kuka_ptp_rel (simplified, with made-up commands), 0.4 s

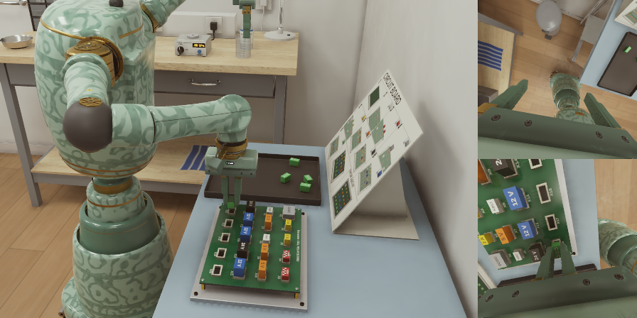R joints 97 77 -98 116 -125 99 105, 410 -383 69, 0 -1 -100, -100 9 0, 14. L joints 135 46 -98 107 162 -124 105, 427 211 317, 0 0 -100, 0 -100 0, 110. Torso joints 298. Base. Camera 461 -1264 654, -3 88 -48, 100 4 0

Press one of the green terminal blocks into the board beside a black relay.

R: PTP_REL {A1 -1.30, A2 -0.69, A3 -0.22, A4 -0.04, A5 -0.28, A6 -1.58, A7 1.49}
R: GRIP(0.0)
